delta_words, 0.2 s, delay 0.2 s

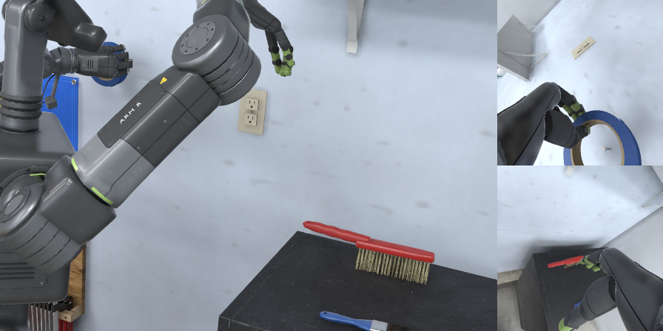R 26 191 1211, 0 100 0, 92 0 39, 96, tips 15 -12 123, 21 106 124, 4 106 125, -13 107 122, -28 104 102. L -295 285 1644, 38 0 93, -93 0 38, 10, tips 15 -32 124, 20 -57 126, 4 -57 125, -12 -49 120, -28 -53 109. Camera 602, 3 30 95, 100 -10 0

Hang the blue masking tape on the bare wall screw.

R right 0 tipaway 0 L right 15 down 5 away 27 tipaway 0 close 10t499467485i499522491m500510495r500503499l500500500
